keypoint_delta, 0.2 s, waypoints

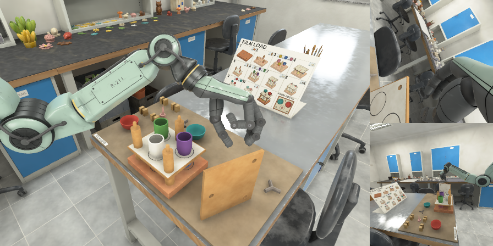R 127 357 416, 21 87 -45, 97 -25 -4, 27, tips 19 33 149, 31 80 150, 8 79 150, -13 49 80. Base. Camera 645, 0 60 80, 100 0 0

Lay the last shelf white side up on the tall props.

R526499500468504517457511494t500500500m500499500r500500500 B500500500
